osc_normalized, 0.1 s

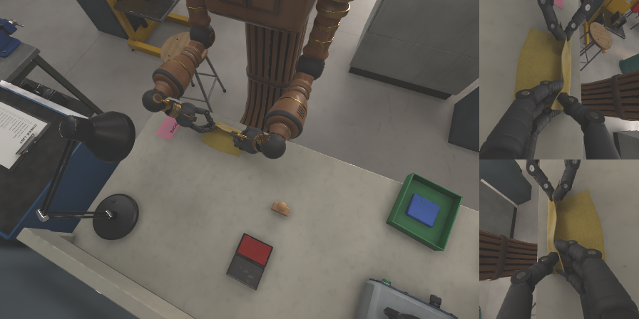R 399 -71 43, -28 63 -72, 93 0 -36, 0, tips 0 -9 146, 23 2 147, 0 8 149, -23 -1 146. L 399 71 43, -28 -63 -73, -94 1 35, 0, tips 0 7 147, 23 -3 147, 0 -10 148, -23 0 146. Camera 745 292 840, -30 -22 -93, -42 90 -8

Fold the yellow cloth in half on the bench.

[0.055, 0.000, -0.007, -0.004, 0.040, 0.000, 1.00, 0.000, 0.000, 0.000, 0.000, 0.000, 0.000, 0.000, 0.000, 0.000, 0.000, 0.000, 0.000, 0.053, 0.000, -0.008, -0.002, 0.037, 0.000, 1.00, 0.000, 0.000, 0.000, 0.000, 0.000, 0.000, 0.000, 0.000, 0.000, 0.000, 0.000, 0.000]
